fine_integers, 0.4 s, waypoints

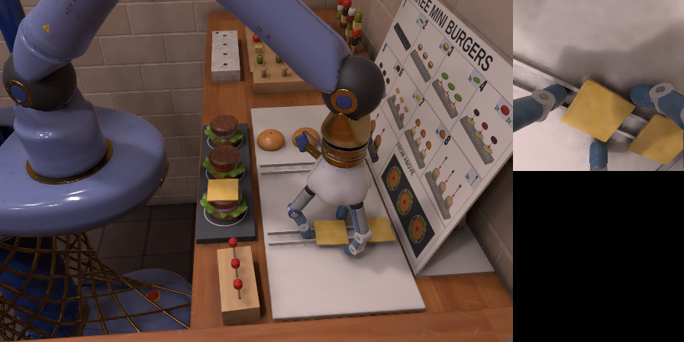R 558 -148 924, 0 0 -100, 99 13 0, 64, tips 0 -40 147, 35 20 147, -35 20 147. Base. Camera 494 -612 1435, -9 76 -65, 99 10 -2
55794,-14784,92447,20723,23577,5,6430,0,-3988,14655,3480,2026,14679,-3484,2026,14700,0,0,0

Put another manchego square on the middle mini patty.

55798,-14792,92456,20722,23576,5,5272,0,-3147,14656,3139,1764,14682,-2996,1735,14699,6,0,0
